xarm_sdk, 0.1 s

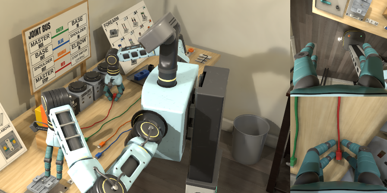R 407 -479 15, -1 3 -100, 99 12 -1, 12, tips 19 -14 131, 19 14 131, -19 17 131, -19 -16 131. L 303 329 312, 0 0 -100, 0 -100 0, 112, tips 19 66 131, 19 -66 131, -19 -66 131, -19 66 131. Base. Camera -185 1251 1221, 20 -81 -55, -97 -25 2
right.set_servo_cartesian([407.2, -479.3, 15.4, -179.7, -1.9, 97.0])
right.set_gripper_position(94)
right.move_thumb(18.6, -14.1, 130.9)
right.move_index(18.6, 14.4, 131.2)
right.move_middle(-18.6, 16.6, 130.7)
right.move_ring(-18.6, -16.1, 131.0)
left.set_servo_cartesian([302.6, 329.2, 312.2, -180.0, 0.0, 0.0])
left.set_gripper_position(850)
left.move_thumb(18.6, 66.1, 131.0)
left.move_index(18.6, -66.1, 131.0)
left.move_middle(-18.6, -66.1, 131.0)
left.move_ring(-18.6, 66.1, 131.0)
base.move(0.0, 0.0, 0.0)

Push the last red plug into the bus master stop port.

right.set_servo_cartesian([407.4, -479.4, 14.6, -179.7, -2.1, 97.0])
right.set_gripper_position(31)
right.move_thumb(18.6, -9.3, 130.9)
right.move_index(18.6, 9.5, 131.2)
right.move_middle(-18.6, 12.7, 130.7)
right.move_ring(-18.6, -11.2, 131.0)
left.set_servo_cartesian([302.7, 329.0, 312.3, -180.0, 0.0, 0.0])
base.move(0.1, 0.0, 0.0)
